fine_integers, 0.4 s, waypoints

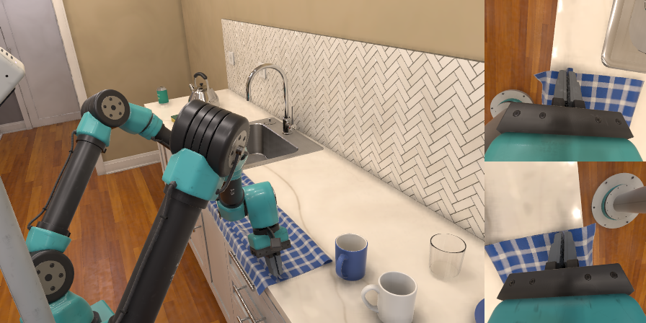R 493 -139 941, -11 -35 -93, -95 32 -1, 3. L 686 447 942, 18 49 -86, 94 -33 0, 2. Camera -72 -760 1639, 56 71 -42, 76 -65 -9
49276,-13881,94095,16445,-22983,3179,291,68582,44705,94177,-22519,-15987,-6325,244

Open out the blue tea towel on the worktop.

48811,-13764,92926,16449,-23002,3141,568,68130,44904,92918,-22530,-15987,-6296,0
